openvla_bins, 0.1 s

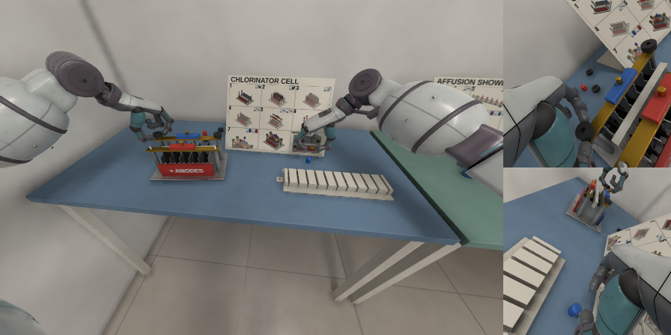R 228 -67 643, 0 76 65, -99 -11 13, 19, tips 25 31 133, 25 86 135, 9 54 93. L -339 -110 608, 0 76 65, -45 58 -68, 16, tips 20 -33 133, 32 -83 135, 9 -56 86. Camera 423, 0 -76 -65

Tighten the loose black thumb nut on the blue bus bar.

128 128 128 128 128 128 41 128 128 128 128 128 128 128 128 128 128 128 128 128 128 128 27 128 126 128 128 131 128 128 128 128
